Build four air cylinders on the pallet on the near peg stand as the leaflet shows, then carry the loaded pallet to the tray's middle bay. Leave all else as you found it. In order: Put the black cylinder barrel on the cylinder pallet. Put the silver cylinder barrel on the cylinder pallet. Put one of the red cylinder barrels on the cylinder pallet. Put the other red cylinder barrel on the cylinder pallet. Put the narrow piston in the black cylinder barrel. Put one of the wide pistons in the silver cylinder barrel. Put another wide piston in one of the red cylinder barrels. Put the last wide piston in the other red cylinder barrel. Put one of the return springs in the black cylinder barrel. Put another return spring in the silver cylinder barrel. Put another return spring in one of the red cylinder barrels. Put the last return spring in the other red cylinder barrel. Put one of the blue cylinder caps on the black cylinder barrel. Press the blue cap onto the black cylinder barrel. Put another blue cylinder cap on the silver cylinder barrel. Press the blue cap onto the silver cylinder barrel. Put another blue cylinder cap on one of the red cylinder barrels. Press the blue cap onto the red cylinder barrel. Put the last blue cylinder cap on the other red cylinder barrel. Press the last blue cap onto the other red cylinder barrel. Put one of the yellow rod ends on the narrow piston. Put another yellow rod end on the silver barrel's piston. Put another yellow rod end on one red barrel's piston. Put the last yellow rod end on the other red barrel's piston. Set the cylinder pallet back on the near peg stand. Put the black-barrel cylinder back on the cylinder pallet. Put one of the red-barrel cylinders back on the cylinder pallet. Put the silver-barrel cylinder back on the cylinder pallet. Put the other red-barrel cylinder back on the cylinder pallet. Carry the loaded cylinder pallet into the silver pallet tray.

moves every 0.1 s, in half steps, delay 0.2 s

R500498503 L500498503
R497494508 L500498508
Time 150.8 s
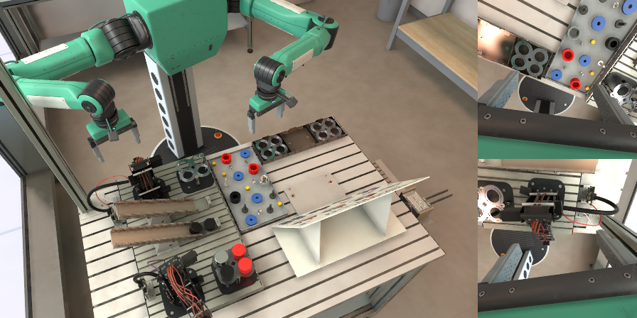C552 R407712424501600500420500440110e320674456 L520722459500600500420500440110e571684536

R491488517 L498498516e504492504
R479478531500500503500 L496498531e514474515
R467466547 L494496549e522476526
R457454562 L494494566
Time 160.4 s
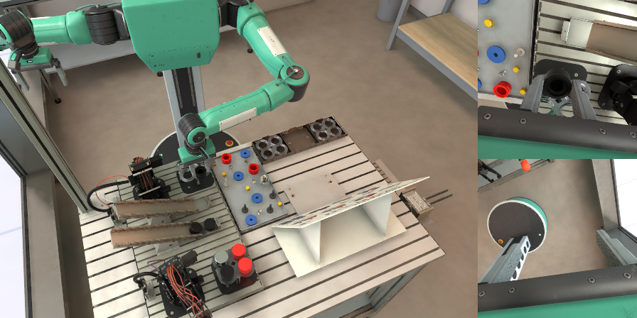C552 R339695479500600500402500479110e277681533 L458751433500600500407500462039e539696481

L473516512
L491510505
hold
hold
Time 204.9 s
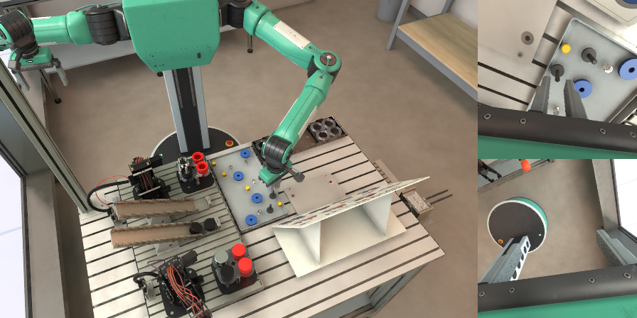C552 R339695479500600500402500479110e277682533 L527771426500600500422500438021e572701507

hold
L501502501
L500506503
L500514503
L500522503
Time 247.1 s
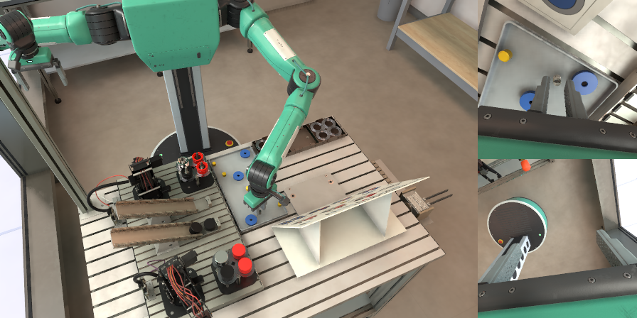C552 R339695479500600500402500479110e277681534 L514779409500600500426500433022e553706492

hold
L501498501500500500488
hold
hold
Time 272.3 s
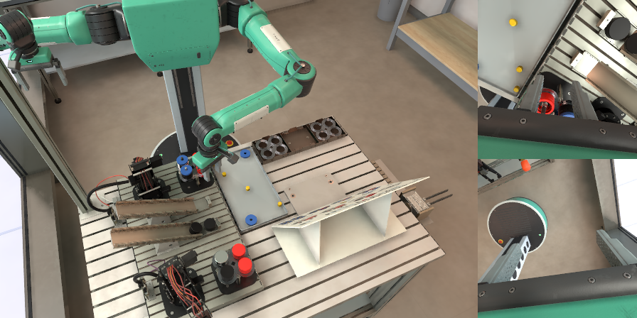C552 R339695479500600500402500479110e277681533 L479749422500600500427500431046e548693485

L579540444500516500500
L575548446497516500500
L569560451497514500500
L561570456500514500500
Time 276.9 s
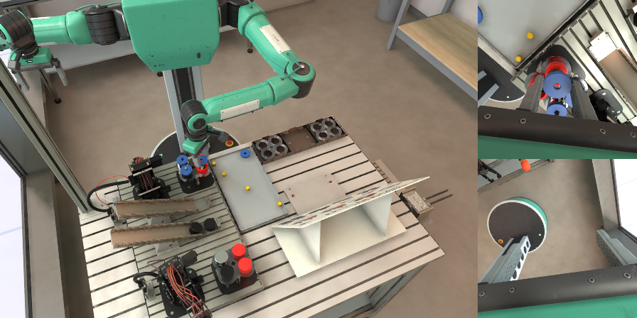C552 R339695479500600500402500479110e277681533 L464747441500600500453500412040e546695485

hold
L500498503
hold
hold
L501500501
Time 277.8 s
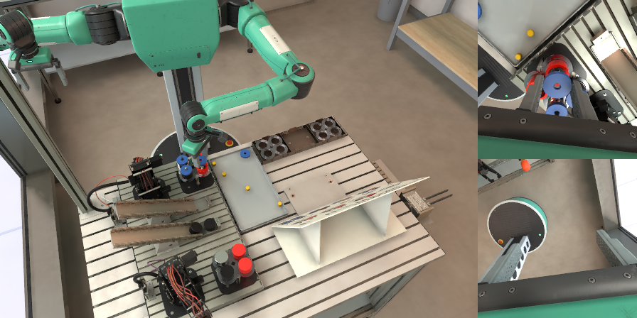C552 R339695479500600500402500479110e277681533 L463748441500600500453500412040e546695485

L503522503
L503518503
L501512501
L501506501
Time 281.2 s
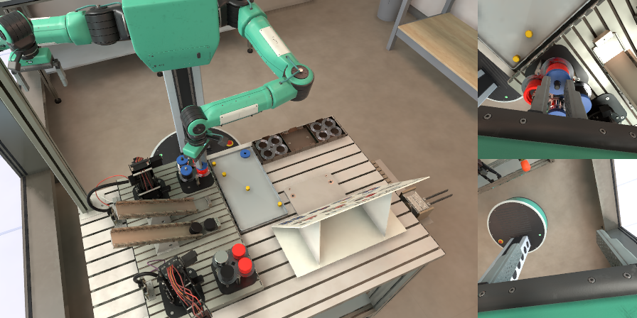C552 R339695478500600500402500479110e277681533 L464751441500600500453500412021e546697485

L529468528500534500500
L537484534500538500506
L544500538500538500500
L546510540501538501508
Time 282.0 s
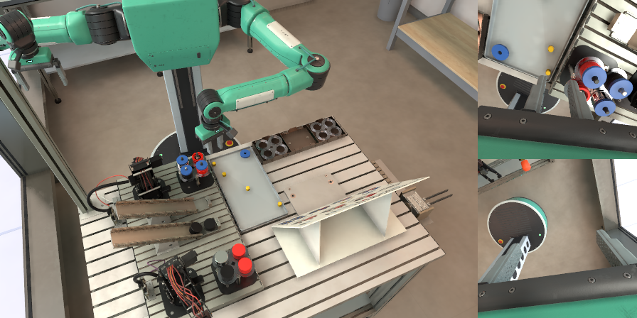C552 R339695479500600500402500479110e277681533 L477746452500600500418500443032e561693494

L547540544500540500500
L548542542500538500505
L547546541500538500500
L546550540501538499500
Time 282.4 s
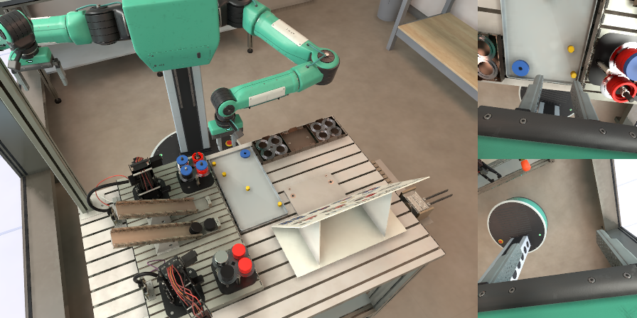C552 R339695479500600500402500479110e277681533 L487753461500600499405500470041e570696504

L544556538501538499500
L540558537500538500500
L534558531500534500500
L526554525500530500500
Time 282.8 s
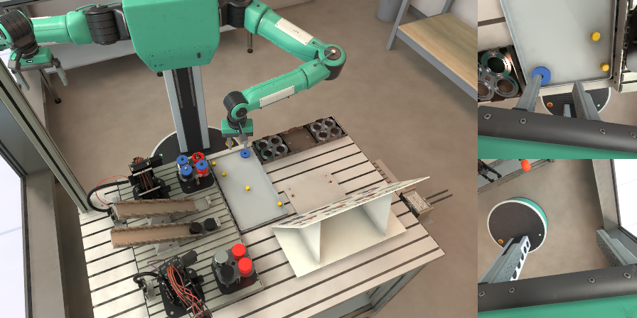C552 R339695479500600500402500479110e277681533 L497766471500600500400500502046e579700516

L515540513500522500500
L507526507500514500500
L503512503
hold
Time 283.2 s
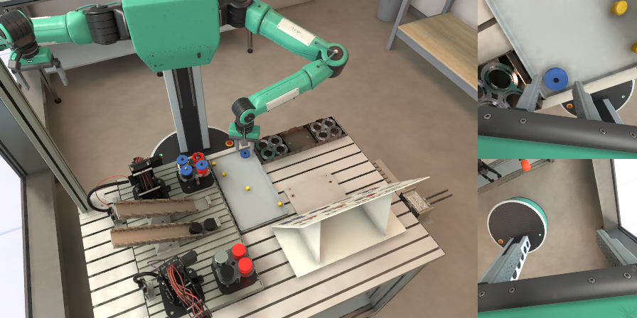C552 R339695479500600500402500479110e277681533 L502776475500600500402500522046e581702520

L501500501500500500500
hold
hold
L500508503
L500518503
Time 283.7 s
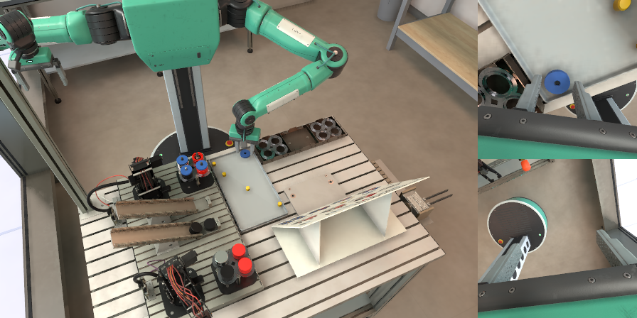C552 R339695479500600500402500479110e277681533 L502778475500600500403500524046e581703520

L501520501
L501516501
L500510503
hold
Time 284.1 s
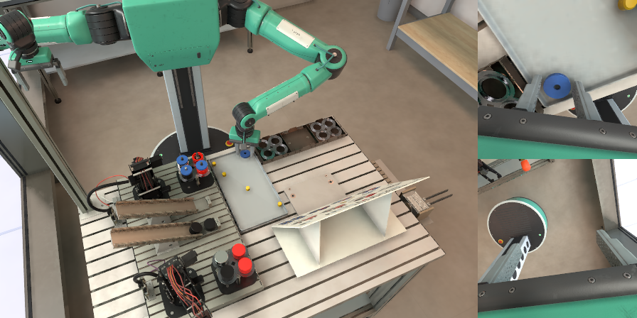C552 R339695479500600500402500479110e277681533 L502782475500600500403500524046e581705520

L501500501
L501498501500500500482
hold
hold
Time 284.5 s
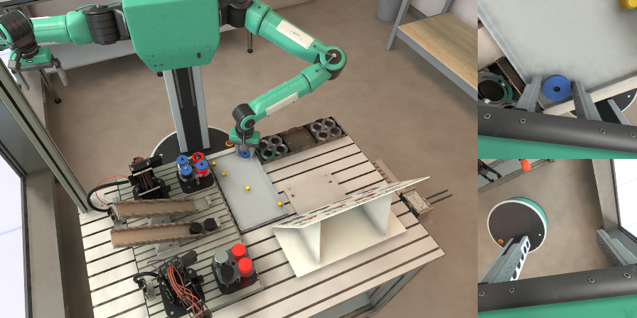C552 R339695479500600500402500479110e277681533 L502782475500600500403500524043e580705520

hold
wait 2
L500490500500496500500
L497476500500492500500
L487456495499486501500
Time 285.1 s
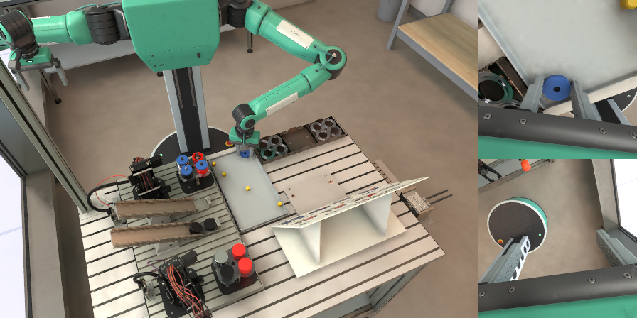C552 R339695479500600500402500479110e277681533 L502782475500600500403500523039e580705520

L479440489500478500500
L467432482500472500500
L455430476500468500500
L447432473500466500500
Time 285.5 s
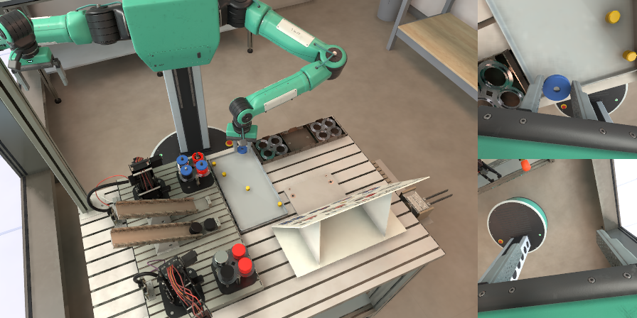C552 R339695479500600500402500479110e277681533 L498772473500600500401500510039e580702518

L444436470500464500500
L444442470500464500500
L443446469500466500500
L441452470500466500500
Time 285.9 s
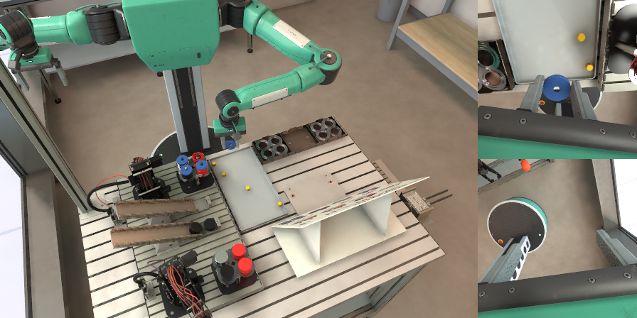C552 R339695479500600500402500479110e277681533 L485756465500600500402500481039e570698504

L443456469499464501500
L444462470499464501500
L444468470500466500500
L446476472499466499500
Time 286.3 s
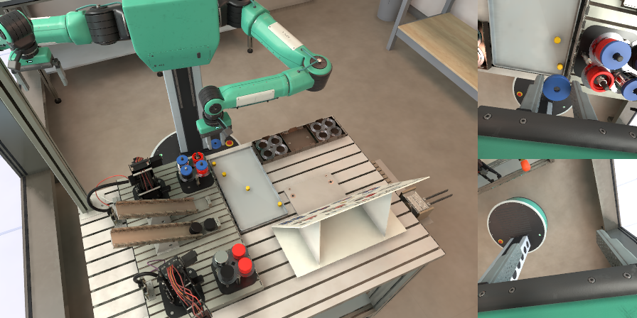C552 R339695479500600500402500479110e277681533 L473747458500600500410500455039e559696494

L451486475497466500500
L462498481499470501500
L474508486499474501500
L485514492500482500500
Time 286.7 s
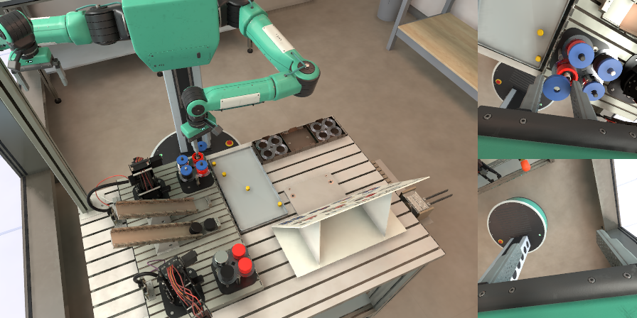C552 R339695479500600500402500479110e277681533 L462744452500600500424500435039e549695486

L493514498500488500500
L499508501
hold
hold
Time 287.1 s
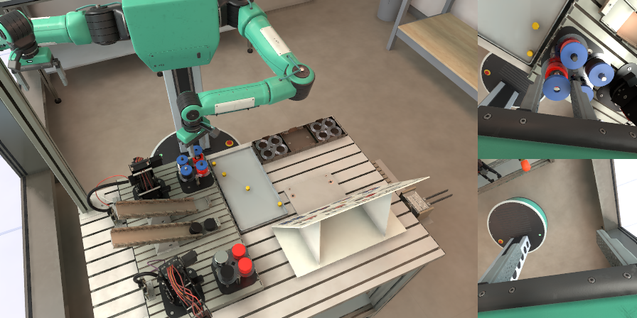C552 R339695479500600500402500479110e277681533 L460747451500600500431500428039e546697485

L503502503
L503504503
L503508503
L501512501
L501518501
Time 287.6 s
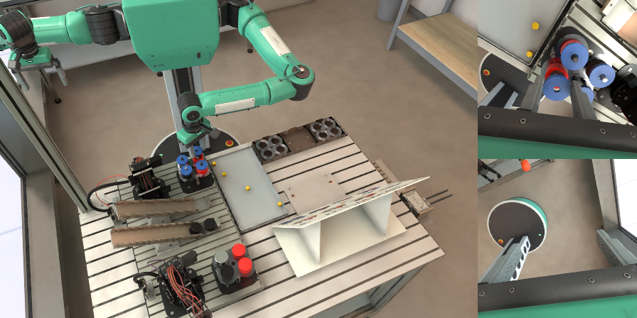C552 R339695479500600500402500479110e277681533 L460748451500600500431500428039e547698485

L501520504
L501518504
L501514501
hold
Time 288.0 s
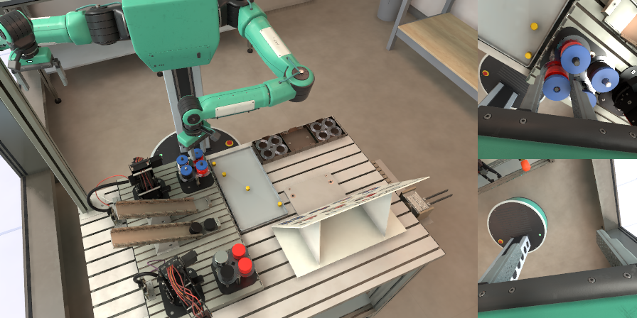C552 R339695479500600500402500479110e277681533 L460752451500600500431500428039e546700486

hold
hold
L503498503499500501510
L503498503500500500507
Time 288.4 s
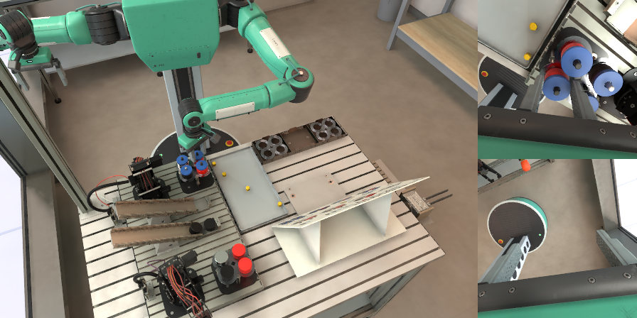C552 R339695479500600500402500479110e277681533 L460753451500600500431500428039e546701486

L501498501500500500500
hold
hold
hold
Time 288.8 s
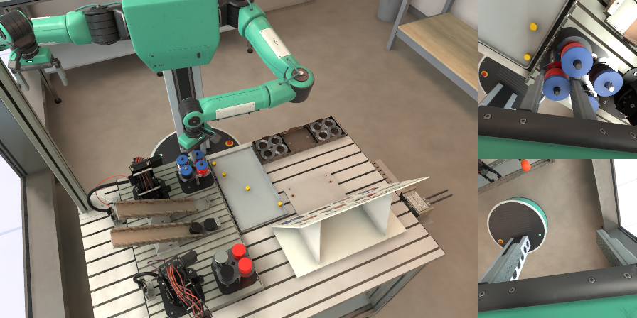C552 R339695479500600500402500479110e277681533 L460753451500600500431500428040e547701486

L501494504
L501486504
L498484504
L496488507
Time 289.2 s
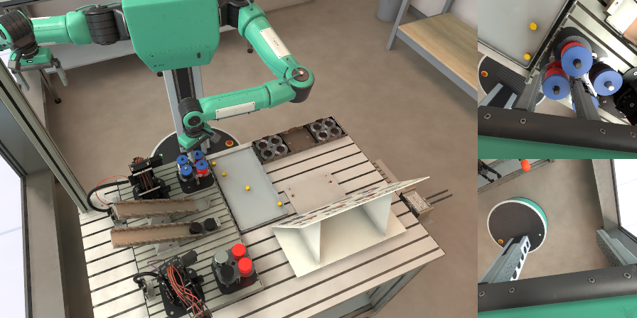C552 R339695479500600500402500479110e277681533 L460752451500600500431500428046e547700486

L496494507
hold
L501500504
L501500504500500500475
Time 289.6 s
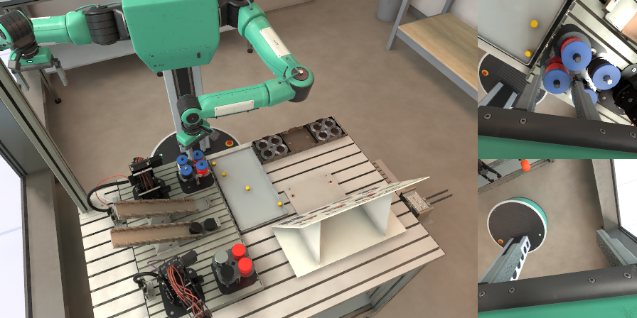C552 R339695479500600500402500479110e277681533 L459751452500600500431500428046e546699486

hold
L501498501
hold
hold
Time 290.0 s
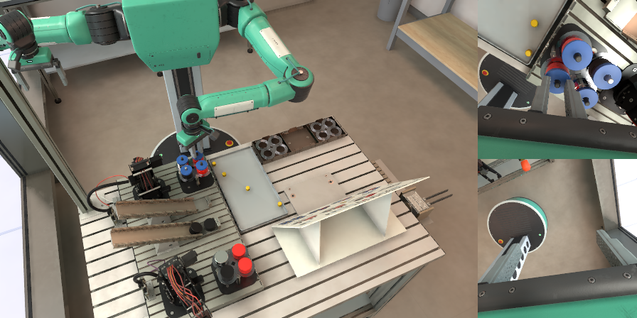C552 R339695479500600500402500479110e277681533 L459751452500600500431500428021e546699486

L501508501
L501518501
L503522503
L501524504
L501526504
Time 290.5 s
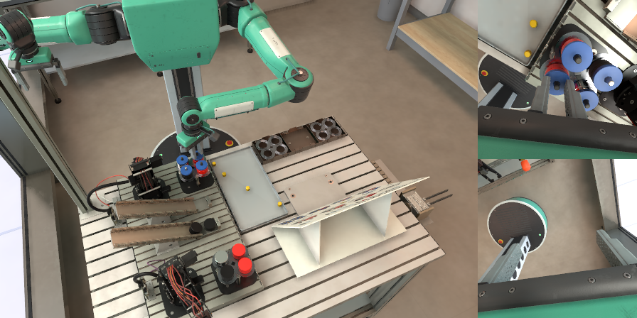C552 R339695479500600500402500479110e277681533 L459752452500600499431499428021e546700486

hold
hold
hold
L503512503
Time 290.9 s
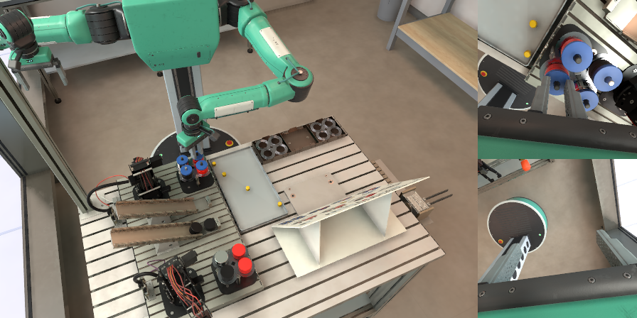C552 R339695479500600500402500479110e277681533 L459752452500600499431499428021e546700486

L503498503
L503486503
L506474503
L518468499
L536474491
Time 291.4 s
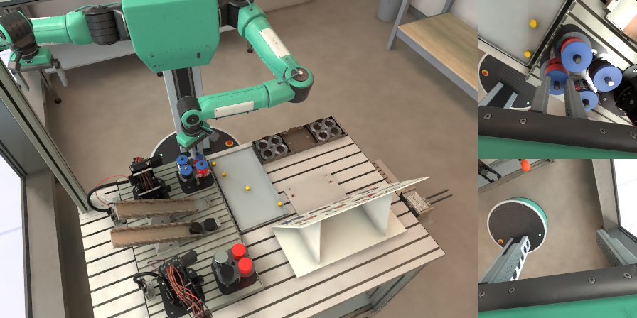C552 R339695479500600500402500479110e277681533 L459751451500600500431500428021e546699486

L560492479
L579512470500500500503
L590530467
L590540467500500500505
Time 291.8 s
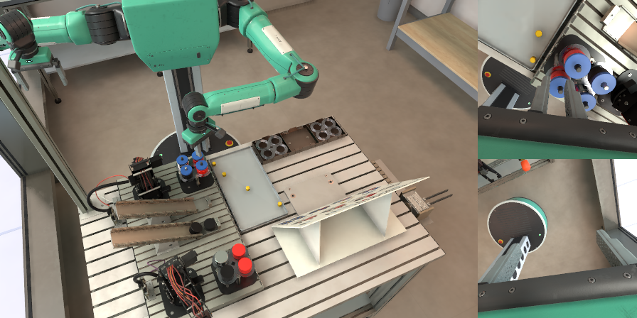C552 R339695479500600500402500479110e277681533 L468747448500600500431500428021e554697490

L587550470
L584556470
L580562471
L574566474
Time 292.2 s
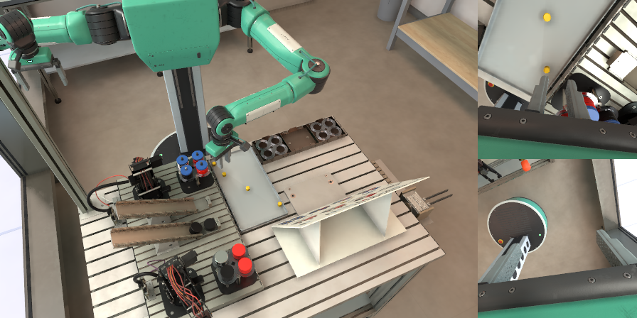C552 R339695479500600500402500479110e277681533 L487757441500600500431500428026e563700498

L560568479
L546564484
L526548492
L511530498
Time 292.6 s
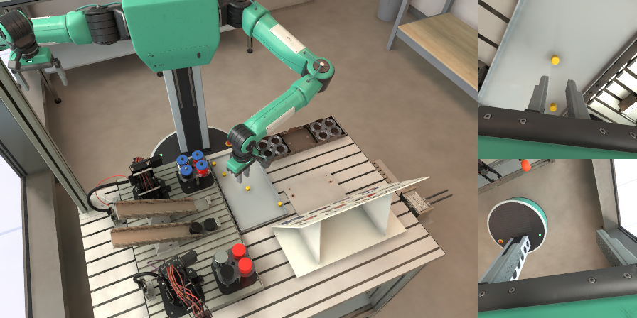C552 R339695479500600500402500479110e277681534 L502772435500600500431500428026e566705502

L504512502
hold
hold
L500504503
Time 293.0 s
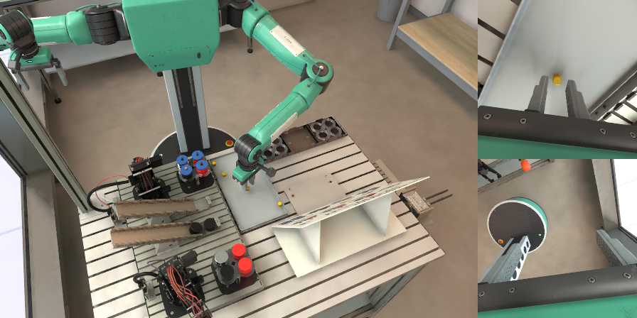C552 R339695479500600500402500479110e277681534 L504777434500600500431500428026e566707503

L500510503
L500518503
L500520503
L501516501
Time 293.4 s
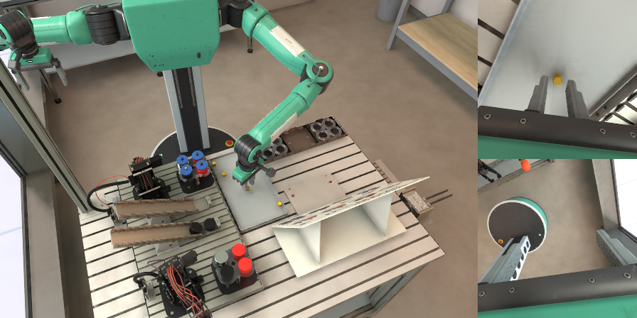C552 R339695479500600500402500479110e277681534 L504779434500600500431500428026e566708503

L503510500
L501504501
L500502503
L501500501500500500474
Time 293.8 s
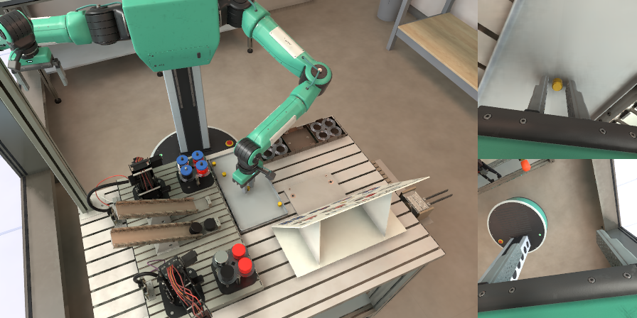C552 R339695479500600500402500479110e277681534 L504783434500600500431500428026e565709503

hold
hold
hold
hold
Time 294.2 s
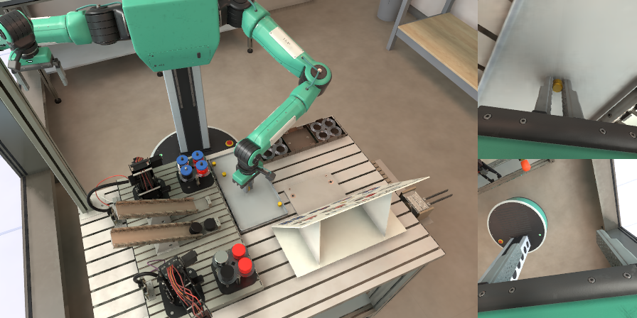C552 R339695479500600500402500479110e277681534 L504783434500600500431500428014e565709503

hold
L500486503
L500470503
L494446503
L483426502
L460414504
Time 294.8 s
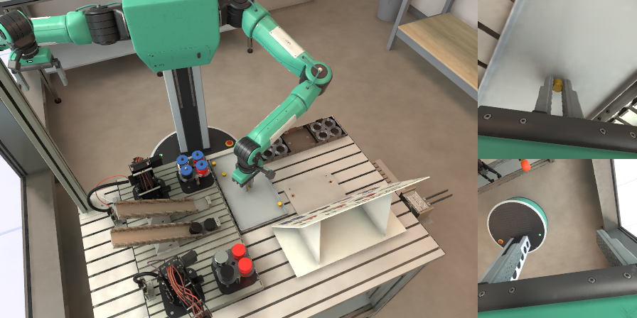C552 R339695479500600500402500479110e277681534 L504779434500600500431500428014e566707503

L440410504
L425420505500500500500
L414432505
L406444506
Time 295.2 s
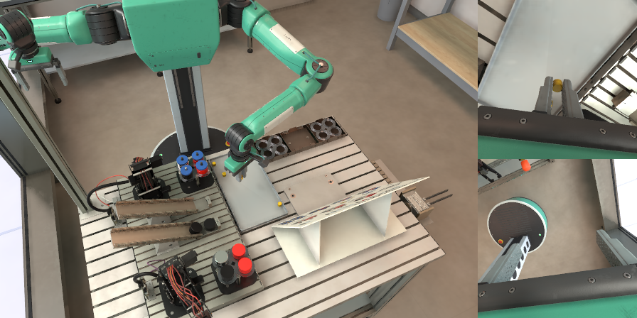C552 R339695479500600500402500479110e277681534 L494761435500600500431500428014e562700497

L402452504
L398462506
L395468505
L402480507
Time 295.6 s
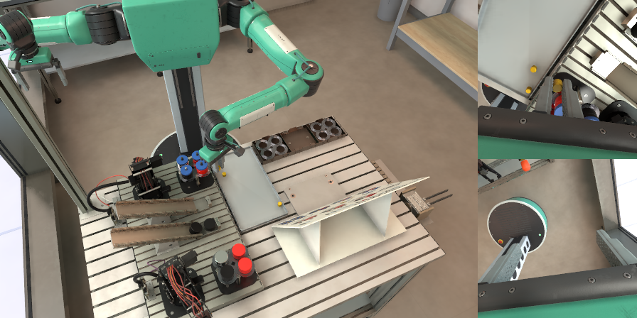C552 R339695479500600500402500479110e277681533 L473749435500600500431500428014e548696486

L415492506
L443504504
L470510503
L489508502
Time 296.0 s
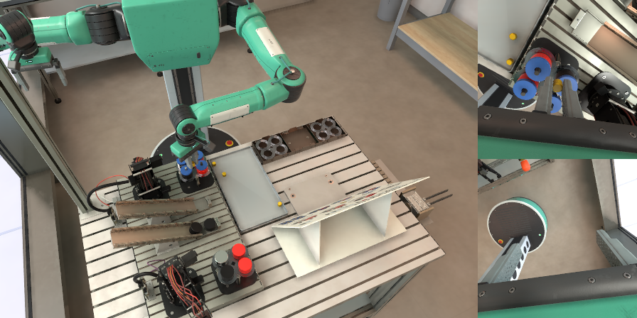C552 R339695479500600500402500479110e277681533 L453746436500600500431500428014e535696479

hold
hold
hold
L501500501
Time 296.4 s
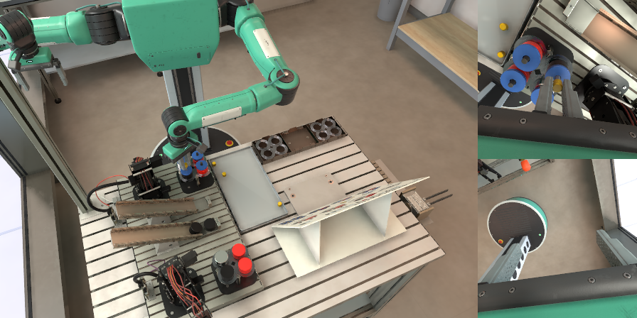C552 R339695479500600500402500479110e277681533 L450748436500600500431500428014e533696479

L501504501
L501506501
L501506501
L500504503
L500504503
